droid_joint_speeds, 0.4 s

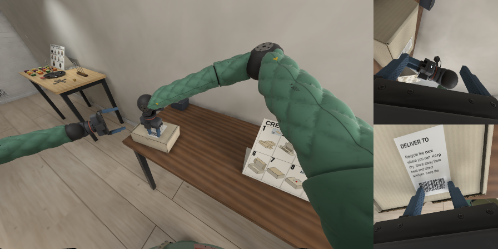R joints 102 6 -114 99 -82 66 -69, 658 196 94, 0 0 -100, -37 -93 0, 50. L joints 60 84 -82 116 18 30 -23, 678 374 188, 52 -86 -3, 20 9 97, 110. Torso joints 659. Base. Head 0 41. Camera 145 7 625, 75 0 -67, 0 -100 0

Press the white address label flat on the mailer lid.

[0.21, 0.13, 0.13, 0.15, 0.18, 0.11, -0.03, 0.24, 0.12, 0.07, 0.02, -0.08, -0.18, 0.11, 0.29, 0.00, -0.005, 0.000, 0.000, 0.000, 0.00, 0.00]
